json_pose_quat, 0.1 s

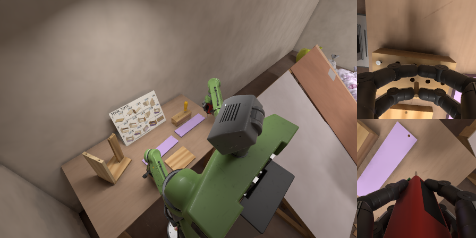R 465 -517 226, 1 -4 -100, -75 -66 2, 21, tips 19 -18 145, 18 19 146, -18 16 145, -18 -16 145. L 391 106 73, 0 0 -100, 100 10 0, 0, tips 19 7 130, 18 -5 130, -18 -9 131, -18 10 130. Base. Camera -35 359 1158, 47 -49 -74, -70 -71 3
{"right": {"position": [0.465, -0.517, 0.226], "rotation": [0.015, 0.911, -0.412, 0.013], "gripper": 0.021, "thumb": [0.019, -0.018, 0.145], "index": [0.018, 0.019, 0.146], "middle": [-0.018, 0.016, 0.145], "ring": [-0.018, -0.016, 0.145]}, "left": {"position": [0.391, 0.106, 0.073], "rotation": [0.002, 0.671, 0.741, 0.001], "gripper": 0.000, "thumb": [0.019, 0.007, 0.130], "index": [0.018, -0.005, 0.130], "middle": [-0.018, -0.009, 0.131], "ring": [-0.018, 0.010, 0.130]}, "base": [0.000, 0.000, 0.000]}

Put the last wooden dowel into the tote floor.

{"right": {"position": [0.465, -0.517, 0.227], "gripper": 0.006, "thumb": [0.016, 0.016, 0.125], "index": [0.027, -0.030, 0.112], "middle": [-0.011, -0.032, 0.105], "ring": [-0.010, 0.032, 0.106]}, "left": {"position": [0.410, 0.132, 0.093], "rotation": [-0.003, 0.638, 0.770, 0.001], "thumb": [0.019, 0.006, 0.129], "index": [0.018, -0.002, 0.128], "middle": [-0.018, -0.004, 0.128], "ring": [-0.018, 0.005, 0.128]}}
